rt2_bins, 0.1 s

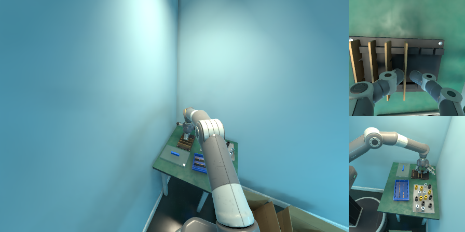R 732 298 848, 8 0 -100, 99 -9 8, 9, tips 0 -17 176, 30 119 162, 0 15 178, -30 122 159. Base. Camera 22 184 1637, 75 25 -62, 32 -95 0

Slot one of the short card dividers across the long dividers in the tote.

0 128 128 128 128 128 128 255 128 128 128 128 128 128 128 128 128 128 128 128 128 128 128
